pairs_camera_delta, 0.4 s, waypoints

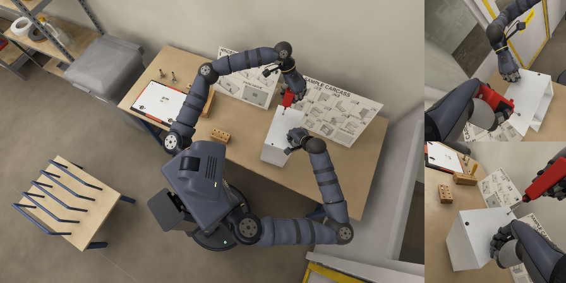R 389 5 1060, 12 38 92, -22 -89 39, 1, tips 16 42 120, 21 56 122, 4 61 123, -13 66 122, -28 68 109. L 356 -203 993, 13 36 92, -62 -70 36, 30, tips 33 -24 123, 18 -74 125, 3 -65 124, -12 -62 121, -28 -83 110. Base. Camera 1282, -11 -40 -91

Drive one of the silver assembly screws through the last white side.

R: position x=+3 y=+6 z=+15 rotation rx=-1.3 ry=+0.5 rz=+0.5 grip=+17 thumb thumb_x=+0 thumb_y=-11 thumb_z=+4 index index_x=+0 index_y=+8 index_z=+3 middle middle_x=+0 middle_y=+3 middle_z=+2 ring ring_x=+0 ring_y=+0 ring_z=+0 little little_x=+0 little_y=+0 little_z=+0 | L: position x=+3 y=+2 z=+13 rotation rx=+0.1 ry=+0.0 rz=+1.7 grip=-15 thumb thumb_x=-10 thumb_y=-45 thumb_z=-21 index index_x=+2 index_y=+32 index_z=-11 middle middle_x=+2 middle_y=+9 middle_z=-4 ring ring_x=+0 ring_y=+0 ring_z=+0 little little_x=+0 little_y=-1 little_z=+0 | base forward=+0 left=+0 turn_left=+0.1
